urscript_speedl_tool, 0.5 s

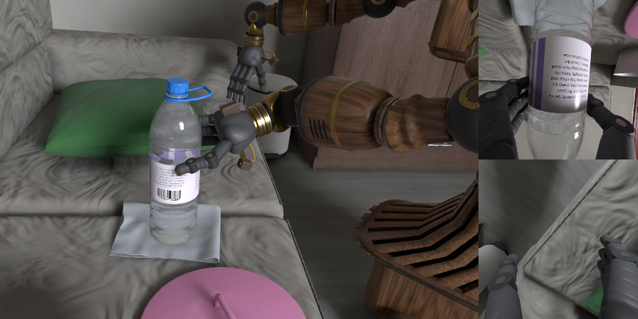R 68 415 1280, 0 100 0, -62 0 -79, 126, tips 0 -75 145, 23 74 147, 0 74 147, -23 74 147. L -81 338 647, -87 34 -35, 37 0 -93, 78, tips 0 48 145, 23 -49 147, 0 -47 147, -23 -46 147. Camera 514, 4 46 89, 100 -9 0

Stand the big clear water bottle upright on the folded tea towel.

speedl(in_tool([0.000, 0.000, 0.000, 0.00, 0.00, 0.00]), a=5) # right
rq_move(0) # right
set_thumb([0.000, 0.000, 0.000]) # right
set_index([0.000, 0.000, 0.000]) # right
set_middle([0.000, 0.000, 0.000]) # right
set_ring([0.000, 0.000, 0.000]) # right
speedl(in_tool([0.004, 0.001, 0.002, 0.00, 0.00, 0.00]), a=5) # left
rq_move(82) # left
set_thumb([0.000, 0.069, 0.010]) # left
set_index([0.000, -0.041, 0.002]) # left
set_middle([0.000, -0.043, 0.002]) # left
set_ring([0.000, -0.041, 0.002]) # left
